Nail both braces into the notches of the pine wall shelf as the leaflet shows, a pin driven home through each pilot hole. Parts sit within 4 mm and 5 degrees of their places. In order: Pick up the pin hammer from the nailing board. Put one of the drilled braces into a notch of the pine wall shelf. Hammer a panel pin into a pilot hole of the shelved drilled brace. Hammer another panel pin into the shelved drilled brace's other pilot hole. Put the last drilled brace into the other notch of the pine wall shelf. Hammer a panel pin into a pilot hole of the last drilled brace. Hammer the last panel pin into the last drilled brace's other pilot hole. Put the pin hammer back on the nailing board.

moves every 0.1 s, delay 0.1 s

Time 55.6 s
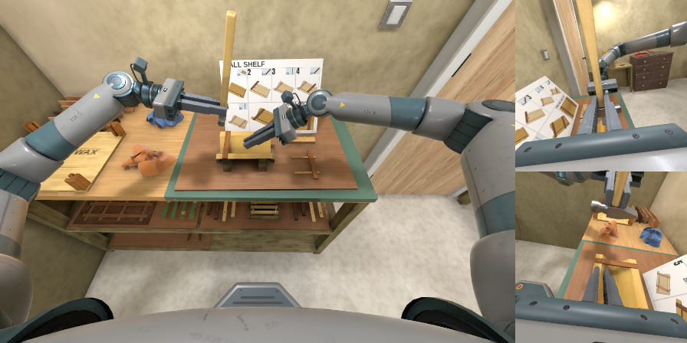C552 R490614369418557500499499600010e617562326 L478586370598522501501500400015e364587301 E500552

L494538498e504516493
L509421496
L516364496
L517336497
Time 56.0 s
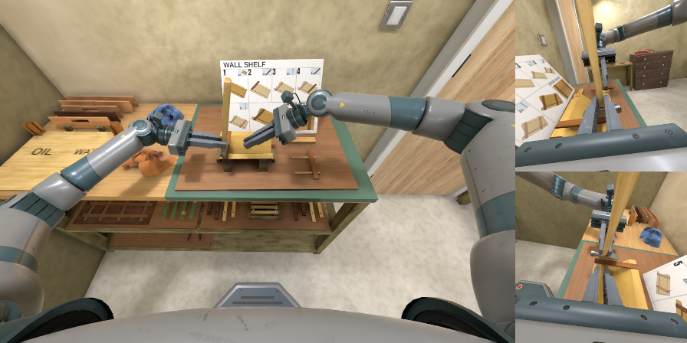C552 R490614369418557500499499600010e618562326 L475609370598519501502499400015e367599295 E500552

L509416494e497461518
L499523494
L489623497
L483669501
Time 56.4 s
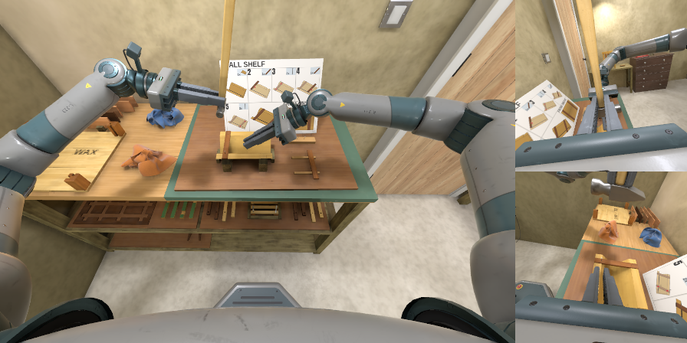C552 R490614369418557500499499600010e617562326 L478576369597522501501500400015e363582302 E500552

L488619501
L502506500e502499503
L510433500e490462517
L509455498e492472513
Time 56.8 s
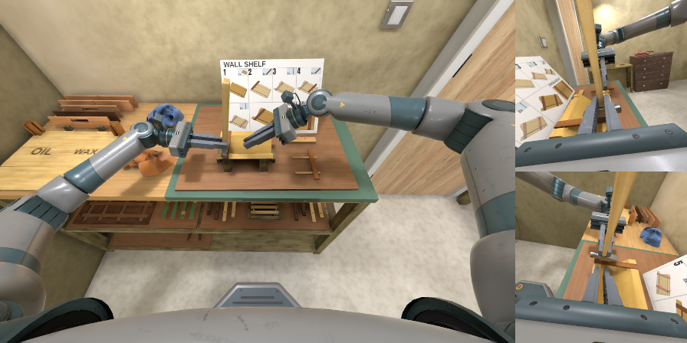C552 R490614369418557500499499600010e618562325 L475615370598517501501499400015e368603294 E500552

L502511496e503505500
L498545495500500499500
L497539497
L498523498
